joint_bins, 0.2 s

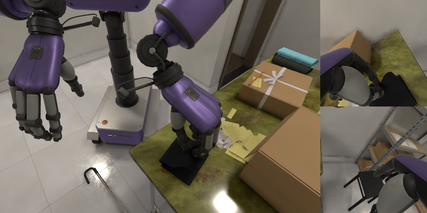R joints 101 15 -99 103 -123 82 -86, 751 36 914, 0 0 -100, 100 0 0, 168, tips 26 -19 216, 37 182 218, 7 183 219, -22 184 213, -49 181 180. L joints -60 146 41 105 66 -79 133, 804 466 837, 5 9 -99, -49 -87 -10, 0, tips 37 -70 217, 38 -99 216, 10 -76 130, -17 -71 117, -37 -68 105. Torso joints 398. Camera 1140 380 1355, -71 -5 -71, -9 100 1

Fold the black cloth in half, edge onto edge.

128 128 128 128 128 128 128 255 128 128 128 128 128 128 128 128 128 128 128 128 128 128 128 127 129 128 127 128 129 129 0 128 128 128 128 128 128 128 128 128 128 128 128 128 128 128 128
